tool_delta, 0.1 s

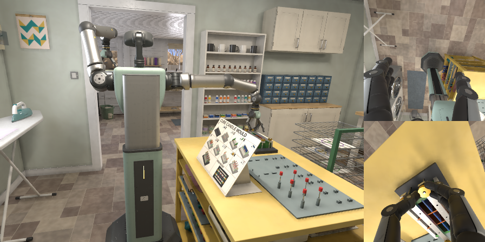R 567 487 1611, 0 100 -2, 95 -1 -30, 17, tips 0 -18 145, 23 9 144, 0 17 147, -23 78 145. L -590 73 1771, 0 100 0, 97 0 24, 126, tips 0 76 145, 23 -74 147, 0 -74 147, -23 -74 147. Base. Camera 1432, 1 26 96, 100 -3 0

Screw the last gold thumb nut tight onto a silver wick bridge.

R499502499499501501485t500512496i500498499m500487496r500499500 L500500500 B500500500
